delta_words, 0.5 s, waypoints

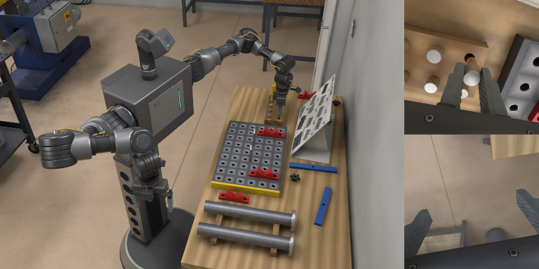R -203 1066 904, 0 100 0, 99 0 -16, 110. L 379 1300 1750, 0 100 0, -23 0 -97, 20. Base. Camera 2238, -2 64 77, 100 3 0

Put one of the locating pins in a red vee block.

R right 0 L left 8 up 32 near 175 tipaway 0 close 19 B500500500
